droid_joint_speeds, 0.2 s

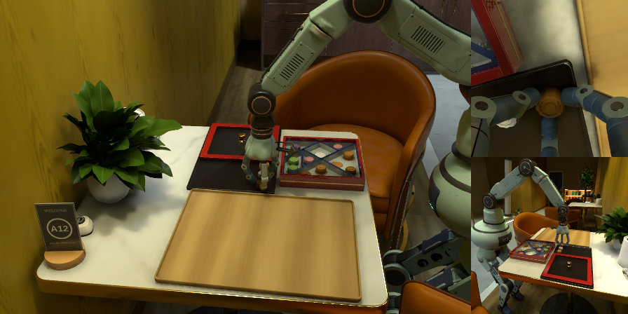R joints -10 41 93 -3 36 -41, 505 94 775, 0 0 -100, 60 80 0, 25, tips 0 -20 146, 18 11 146, -18 10 146. Torso joints 230. Base. Camera 216 1231 1538, 26 -82 -50, -96 -29 -2

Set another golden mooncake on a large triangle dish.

[0.00, -0.13, 0.02, 0.01, 0.10, -0.01, 0.93, 0.000, 0.000, 0.000, 0.000, 0.000, 0.000, 0.000, 0.000, 0.000, 0.000, 0.000, 0.000, 0.00]
